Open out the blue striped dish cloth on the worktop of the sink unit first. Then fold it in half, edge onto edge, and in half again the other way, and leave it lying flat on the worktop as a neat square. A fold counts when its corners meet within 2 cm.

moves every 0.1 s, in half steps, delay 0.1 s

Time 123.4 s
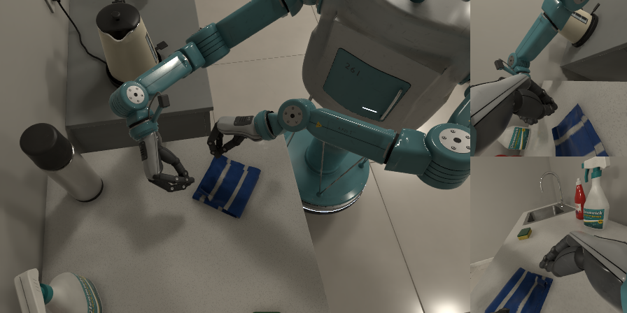C564 R480688324579557478471503404000t514550621i521545624m505550625e487678415 L497690344466589470592524468000t513451623i522449626m504450625e600639319

Rt506528482i497480488m500487493 Lt505479489i498518491m501508495
Rt506529481 Lt505475486i497521489m501510494
Lt505477488i498520490m501509495
Rt506526484i497482489m501488493 Lt506472484i497523488m499511494
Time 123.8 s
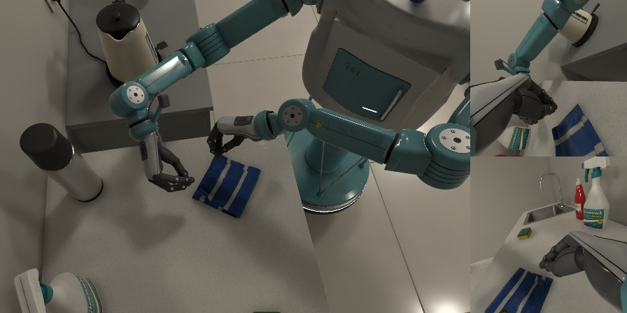C564 R480688324579557478471503404000t513552621i521545623m503550624e487678415 L497690344466589470592524468000t514451622i522450625m507450625e600639319

Rt506524486i497483490m502489494 Lt505470482i496524487m499512493
Rt506524485 Lt505477488i497518491m500509495
Rt506523486 Lt504489495i498509496m503505498
Rt506519489i498486492m503491495
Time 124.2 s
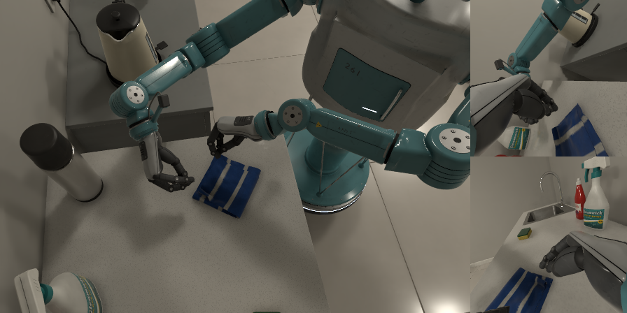C564 R480688324579557478471503404000t513552620i521544623m502549624e487678415 L497690344466589470592524468000t513449622i521452624m502451625e600639319

Rt506521488i498485492 Lt505488494
Rt506522487i498484491m503490495 Lt504486493i499512494m501507496
Rt507524485i498482490m502489494 Lt505484492i499513494
Rt506525484i498481489m501487493 Lt505481491i497514493m501508496
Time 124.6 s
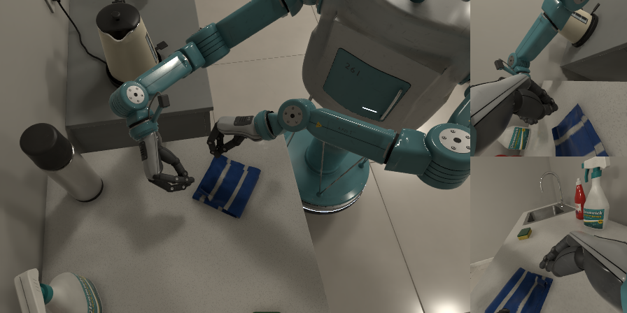C564 R480688324579557478471503404000t514551621i521544623m506551625e487678415 L497690344466589470592524468000t514449622i522453624m504450625e600639319

Rt506528482i497481488 Lt505480489i497515492m501509495
Lt506481490
Lt505483491i498513493m501508495
Lm502508496
Ri497482489 Lt505482490i498514493
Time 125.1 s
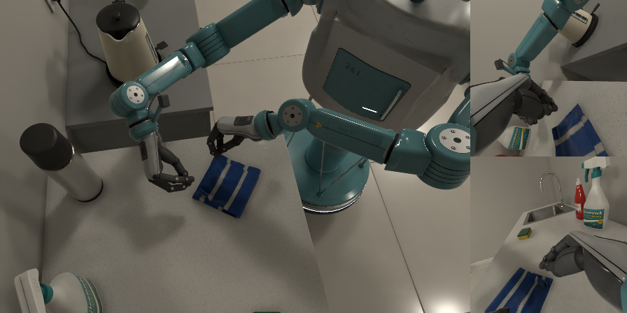C564 R480688324579557478471503404000t514551621i521543622m505551625e487678415 L497690344466589470592524468000t513449621i521453624m503450625e600639319

Lt506479488i498516492m502510495
Lt506478487i498517491
R500496503500500503500t506524485i497485491m500489494 L507494499503498500500t505482491i498513494m502508496
R498484513498500507500t502498501i500506502m499511502 L521482493506492500500t503508503i500491503m501489503
R495470527498502513500t500457506i502540506m499535504 L540466487508486500500t500545506i501459505m500460504
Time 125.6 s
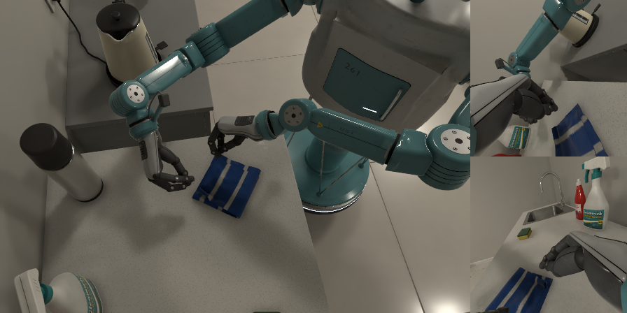C564 R479687325577559478471502404000t514552621i522545623m505552625e486678417 L499689344467590471592525470000t513449621i522452625m504448625e602638317

R494454542497502520500t499441504i503556503m499548503 L560450481513478499500t501556504i502449502m500448501
R495446552495502524500t502446503i501548501m500544498 L574440476516474499500t503555499i499457498e561460466
R495448558497500525500t502469496i498527495m500524496e476484562 L584442472516472499500i498475495m501479496
R498456558498500524500t502486497 L588452468516474499500
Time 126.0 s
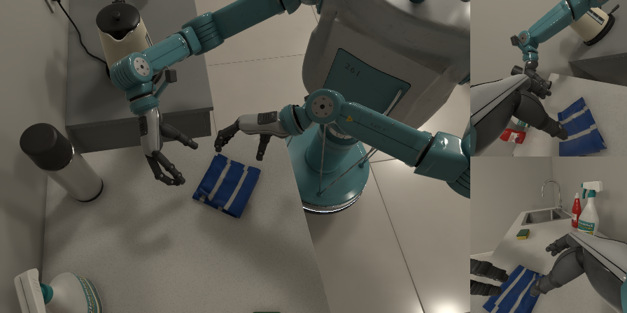C564 R478677335566571475470495405090t514495625i523599627m504603626e482676428 L514677339471593475596527490094t515508624i521400626m504397627e614632310

R500464552497502523500 L591464465513476499500
R502474548497504520500 L595474463511478500500
R502476548498504518500 L597478462510478502500e592488475
R502476551500502520500 L597480462510478502500
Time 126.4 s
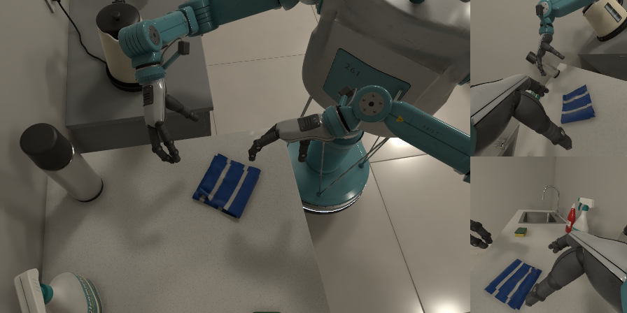C564 R477671346553580472468488406096t515488623i522606624m504606625e479674441 L534671331474594479596528508096t515512623i521396625m504394626e632629304

R503480552500502520500 L598482464511478500500
R502482551500502520500 L598482461511478500500
R502480551500504520500e498488530 L598482461510478499500e603496500
R502480548498504518500e500480555 L591482465508480500500e596496507
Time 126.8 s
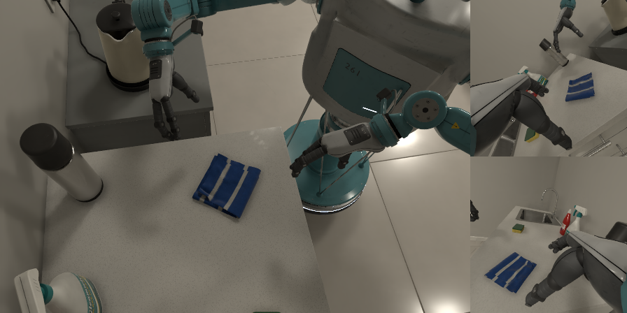C564 R477667357540587470468483407096t515488623i522606624m504606625e479671451 L555667323475595482592529525096t515512623i521396625m504394625e654629302

R504486538498502516500 L571486473508484500500e578504508
R504490527498500510500 L547492482506490500500e554500509
R500496511 L523498489e523502506
Le506498503
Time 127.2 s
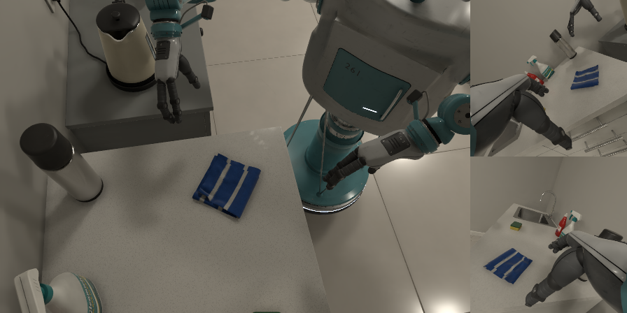C564 R478665363532589469469479407096t515488623i522606624m504606625e479667460 L566664319476596484590528534096t515512623i521396625m504394625e666629303

R499500499
hold
R501500501
hold
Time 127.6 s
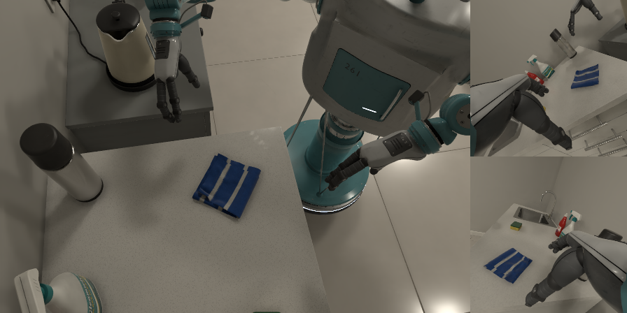C564 R478664363533589469469479407096t515488623i522606624m504606625e479667460 L566664319476596484590528534096t515512623i521396625m504394625e666629304

hold
hold
hold
hold
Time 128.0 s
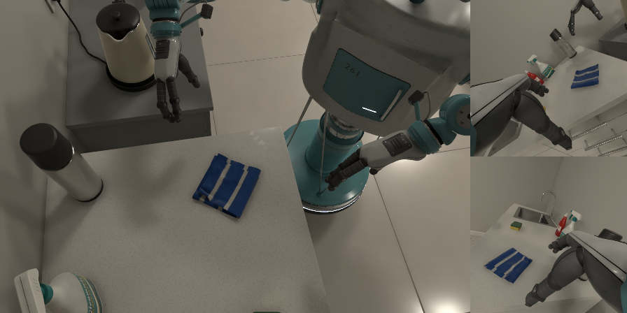C564 R478665363533589469469479407096t515488623i522606624m504606625e479667460 L566665319476596484590528534096t515512623i521396625m504394625e666629304

hold
hold
hold
hold
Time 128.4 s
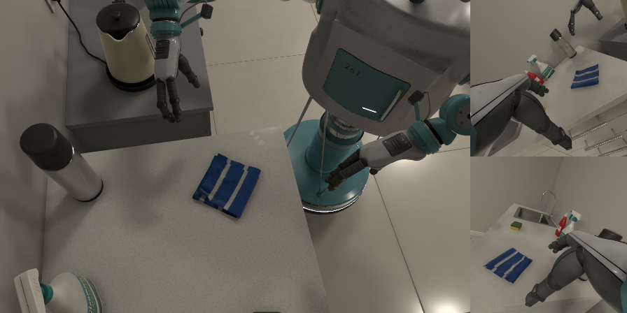C564 R478665363533589469469479407096t515488623i522606624m504606625e479667460 L566665319476596484590528534096t515512623i521396625m504394625e666629304

done
